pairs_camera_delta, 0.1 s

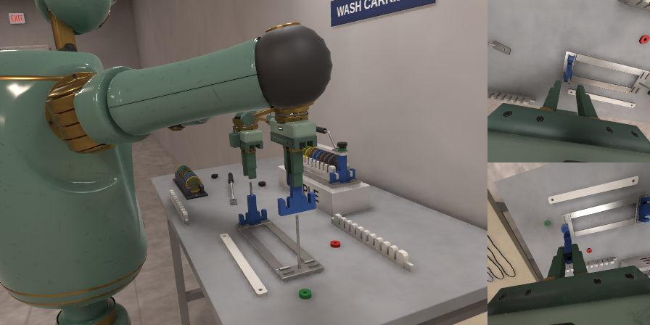R 102 33 753, 8 96 25, -34 -21 92, 14. L 16 28 1018, 8 97 23, 33 19 -92, 30. Base. Camera 434, -8 -97 -24

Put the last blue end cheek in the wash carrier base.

R: position x=+1 y=+9 z=+2 rotation rx=+0.1 ry=+0.0 rz=-0.1 grip=-5 | L: position x=+0 y=+0 z=+0 | base forward=+0 left=+0 turn_left=+0.0
